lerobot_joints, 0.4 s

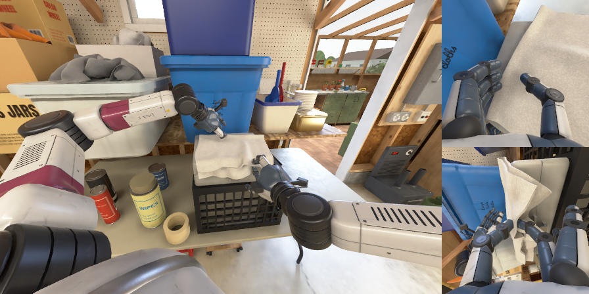R joints 102 8 72 113 1 52 106, 508 214 1137, 63 75 -18, -11 -13 -98, 0, tips 0 -11 146, 23 89 140, 0 7 148, -23 78 145. L joints 125 79 71 113 75 59 -87, 592 415 1181, 74 -4 -67, -41 -82 -40, 31, tips 0 18 145, 23 -31 146, 0 -31 147, -23 -31 146. Torso joints 248. Head 38 28. Camera 125 56 1419, 69 55 -47, 62 -79 0
{"right_j1.pos": 101.7, "right_j2.pos": 8.0, "right_j3.pos": 72.2, "right_j4.pos": 113.3, "right_j5.pos": 0.8, "right_j6.pos": 52.4, "right_j7.pos": 106.1, "right_grip.pos": 0, "right_thumb_x.pos": 0.0, "right_thumb_y.pos": -10.6, "right_thumb_z.pos": 146.0, "right_index_x.pos": 23.0, "right_index_y.pos": 88.6, "right_index_z.pos": 140.3, "right_middle_x.pos": 0.0, "right_middle_y.pos": 7.3, "right_middle_z.pos": 147.5, "right_ring_x.pos": -23.0, "right_ring_y.pos": 77.7, "right_ring_z.pos": 144.9, "left_j1.pos": 125.3, "left_j2.pos": 79.0, "left_j3.pos": 71.2, "left_j4.pos": 112.8, "left_j5.pos": 75.0, "left_j6.pos": 59.3, "left_j7.pos": -87.2, "left_grip.pos": 24, "left_thumb_x.pos": 0.0, "left_thumb_y.pos": 17.7, "left_thumb_z.pos": 145.0, "left_index_x.pos": 23.0, "left_index_y.pos": -31.2, "left_index_z.pos": 146.5, "left_middle_x.pos": 0.0, "left_middle_y.pos": -30.8, "left_middle_z.pos": 146.7, "left_ring_x.pos": -23.0, "left_ring_y.pos": -31.2, "left_ring_z.pos": 146.5, "t1.pos": 248.1, "pan.pos": 38.2, "tilt.pos": 28.1}

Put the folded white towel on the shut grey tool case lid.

{"right_j1.pos": 101.7, "right_j2.pos": 8.1, "right_j3.pos": 72.2, "right_j4.pos": 113.3, "right_j5.pos": 0.7, "right_j6.pos": 52.4, "right_j7.pos": 106.1, "right_grip.pos": 0, "right_thumb_x.pos": 0.0, "right_thumb_y.pos": 18.1, "right_thumb_z.pos": 128.2, "right_index_x.pos": 23.0, "right_index_y.pos": 88.9, "right_index_z.pos": 139.8, "right_middle_x.pos": 0.0, "right_middle_y.pos": -34.2, "right_middle_z.pos": 117.4, "right_ring_x.pos": -23.0, "right_ring_y.pos": 77.8, "right_ring_z.pos": 144.8, "left_j1.pos": 123.6, "left_j2.pos": 79.6, "left_j3.pos": 69.7, "left_j4.pos": 113.7, "left_j5.pos": 72.4, "left_j6.pos": 56.7, "left_j7.pos": -85.7, "left_grip.pos": 25, "left_thumb_x.pos": 0.0, "left_thumb_y.pos": 18.1, "left_thumb_z.pos": 145.1, "left_index_x.pos": 23.0, "left_index_y.pos": -31.7, "left_index_z.pos": 147.0, "left_middle_x.pos": 0.0, "left_middle_y.pos": -30.7, "left_middle_z.pos": 147.2, "left_ring_x.pos": -23.0, "left_ring_y.pos": -31.7, "left_ring_z.pos": 147.0, "t1.pos": 248.2, "pan.pos": 38.2, "tilt.pos": 28.1}
